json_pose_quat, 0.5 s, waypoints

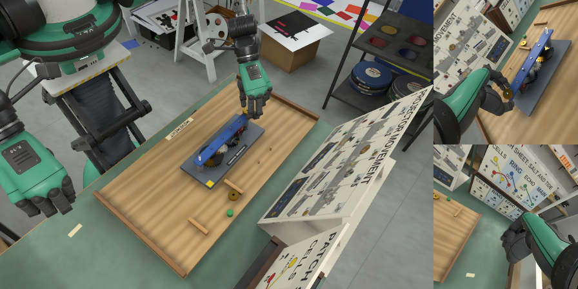R 531 -280 262, 0 0 -100, 100 0 0, 0, tips 21 44 80, 17 48 124, 6 44 75, -10 40 66, -22 38 59. L 510 222 96, -1 0 -100, -92 40 1, 34, tips 15 -22 124, 23 -71 125, 6 -71 125, -10 -40 66, -21 -39 60. Base. Camera 875 -282 724, -43 44 -79, 71 70 1
{"right": {"position": [0.531, -0.280, 0.262], "rotation": [0.002, -0.706, -0.708, -0.001], "gripper": 0.000, "thumb": [0.021, 0.044, 0.080], "index": [0.017, 0.048, 0.124], "middle": [0.006, 0.044, 0.075], "ring": [-0.010, 0.040, 0.066], "little": [-0.022, 0.038, 0.059]}, "left": {"position": [0.510, 0.222, 0.096], "rotation": [0.003, 0.547, -0.837, -0.003], "gripper": 0.034, "thumb": [0.015, -0.022, 0.124], "index": [0.023, -0.071, 0.125], "middle": [0.006, -0.071, 0.125], "ring": [-0.010, -0.040, 0.066], "little": [-0.021, -0.039, 0.060]}, "base": [0.000, 0.000, 0.000]}

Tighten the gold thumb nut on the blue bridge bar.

{"right": {"position": [0.531, -0.280, 0.263], "index": [0.017, 0.047, 0.125], "little": [-0.022, 0.038, 0.060]}, "left": {"position": [0.512, 0.222, 0.097], "rotation": [0.000, 0.884, -0.467, -0.001], "thumb": [0.015, -0.023, 0.124]}}
